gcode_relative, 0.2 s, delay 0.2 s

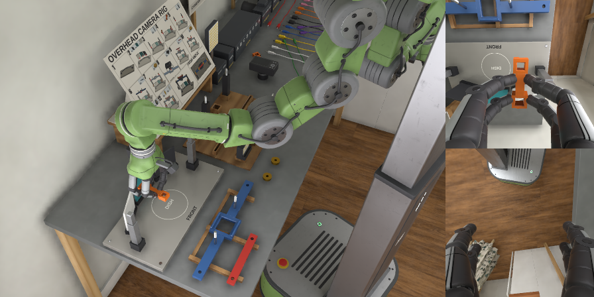R 84 -368 192, 0 0 -100, 98 17 0, 126, tips 18 -74 147, 18 74 147, -18 74 147, -18 -74 147. L 345 543 206, 0 -1 -100, -27 96 -1, 8, tips 19 12 146, 18 -12 146, -18 -18 146, -18 18 146. Base. Camera -277 937 1133, 46 -50 -73, -73 -69 0

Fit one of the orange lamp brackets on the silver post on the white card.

T2 G91 G1 X-6.0 Y13.7 Z-4.9 A0.0 B0.0 C0.0 S0.0
